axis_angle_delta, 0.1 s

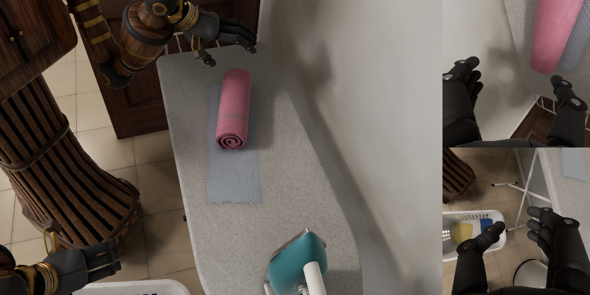R 530 -232 952, 1 64 -77, 77 48 41, 35, tips 0 -28 145, 23 26 147, 0 26 147, -23 26 147. L 502 328 1078, 49 46 -74, -72 -26 -64, 115, tips 0 68 145, 23 -65 147, 0 -66 147, -23 -65 147. Camera 885 -338 1719, -31 50 -81, 85 53 0

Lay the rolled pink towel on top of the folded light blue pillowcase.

done
